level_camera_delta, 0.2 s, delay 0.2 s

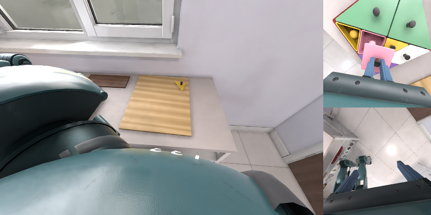R 461 215 -127, 0 100 0, 77 0 -64, 110. L -487 413 362, 0 100 0, 82 0 58, 16. Base. Head 40 50. Camera 524, 0 77 64, 100 0 0

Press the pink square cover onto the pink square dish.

R500500500500500500500 L462508504500505501484 B500500500
